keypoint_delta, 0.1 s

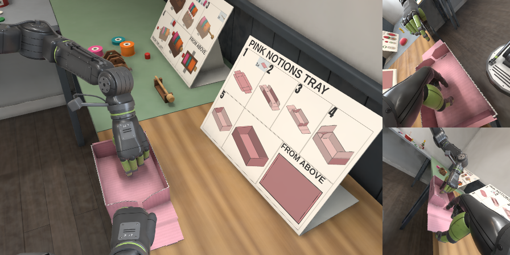R -120 608 386, -3 93 37, -7 -37 92, 42, tips 15 8 124, 15 86 125, 6 43 75, -10 40 66, -21 39 60. L -164 647 617, -5 99 14, -35 -15 92, 15, tips 15 -26 124, 15 -67 125, 6 -44 74, -10 -40 66, -21 -39 60. Base. Camera 1446, 0 64 77, 100 0 0

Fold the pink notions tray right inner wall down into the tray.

R498510489502496519507493508t500501500i500497500m500500500r500500500l500500500 L500512499493496516504502490t500500500i496471500m500500500r500500500l500500500 B500500500
